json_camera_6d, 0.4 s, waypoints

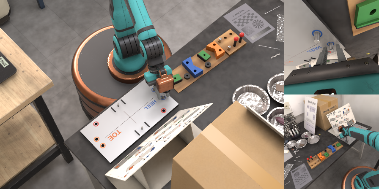R 91 3 1726, 23 86 46, 93 -33 16, 28. Camera 1528, -4 -51 -86
{"arm": {"position": [0.091, 0.003, 1.726], "rotation": [-0.286, -0.390, 0.875, 0.930, -0.333, 0.155], "gripper": 0.028}}

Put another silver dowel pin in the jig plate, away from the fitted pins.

{"arm": {"position": [0.119, -0.044, 1.697], "rotation": [-0.380, -0.352, 0.855, 0.878, -0.427, 0.214], "gripper": 0.028}}
